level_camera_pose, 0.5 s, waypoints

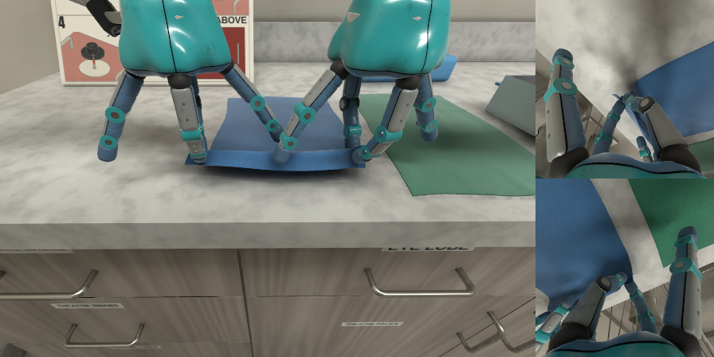R 92 123 206, 0 100 0, 23 0 -97, 0, tips 0 -5 124, 86 0 117, 0 9 124, -81 0 119. L -71 123 206, 0 100 0, -22 0 97, 0, tips 0 5 124, 84 0 118, 0 -8 124, -84 0 118. Base. Head 0 39. Camera 163, 0 63 78, 100 0 0
R523531301500600500523500403000t500500500i500500500m500500500r500500500 L482531301500600500478500597000t500500500i500500500m500500500r500500500 B500500500 E500500

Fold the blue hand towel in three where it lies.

R523526313t500512494i498500501m500485492r505500503 L482526313499600500478500597000t500488493i494500503m500516491r509500504
